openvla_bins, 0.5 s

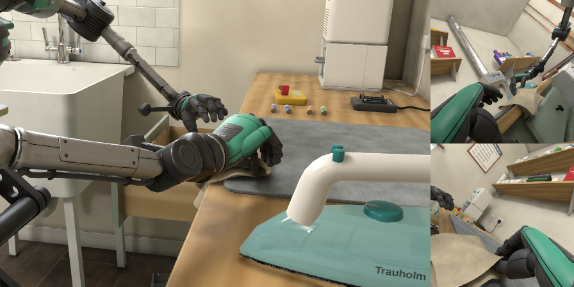R 65 24 776, 45 46 77, 44 -86 26, 0, tips 15 37 126, 24 52 126, 3 51 128, -12 47 122, -28 49 109. L -25 -20 1020, 29 75 -60, -20 66 72, 88, tips 15 5 124, 21 -99 126, 4 -98 125, -12 -99 122, -27 -95 107. Camera 471, 3 -95 -31

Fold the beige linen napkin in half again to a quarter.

128 128 128 128 128 128 0 128 128 128 128 128 128 128 128 128 128 128 128 128 128 128 130 116 125 131 130 130 209 128 123 128 128 132 128 128 134 128 128 132 128 129 136 131
